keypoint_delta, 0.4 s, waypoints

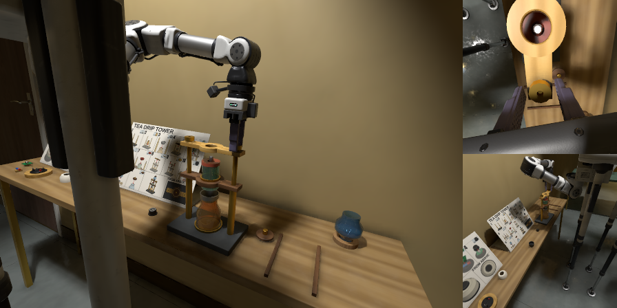R 22 136 562, -2 100 0, 29 1 96, 42. Base. Camera 432, 2 28 96, 100 -6 0

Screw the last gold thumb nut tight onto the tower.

R502500500503500515494500485 B500500500
